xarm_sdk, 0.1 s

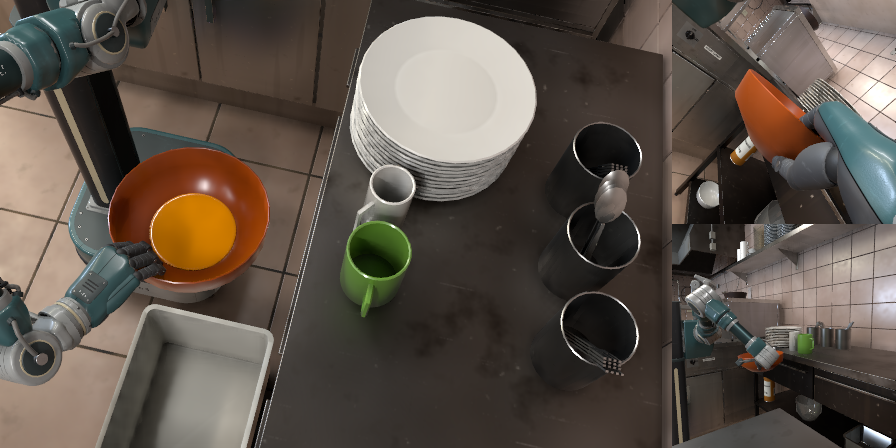R 208 -441 452, 30 52 -80, 25 76 60, 0, tips 16 45 123, 20 58 124, 4 57 124, -12 57 121, -27 64 109. Camera 505 -822 1485, -2 45 -89, 98 20 8
arm.set_servo_cartesian([207.6, -440.8, 451.9, 143.1, 5.8, 157.5])
arm.set_gripper_position(0)
arm.move_thumb(16.4, 45.0, 122.6)
arm.move_index(20.0, 57.7, 124.0)
arm.move_middle(4.1, 57.5, 123.9)
arm.move_ring(-12.2, 56.7, 120.7)
arm.move_little(-27.1, 64.0, 109.0)

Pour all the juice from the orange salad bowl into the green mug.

arm.set_servo_cartesian([224.4, -464.0, 499.6, 142.1, 6.0, 153.9])
arm.move_thumb(16.5, 81.1, 99.6)
arm.move_index(19.9, 41.9, 117.8)
arm.move_middle(4.9, 50.5, 120.9)
arm.move_ring(-12.0, 54.4, 119.8)
arm.move_little(-28.0, 63.1, 109.0)
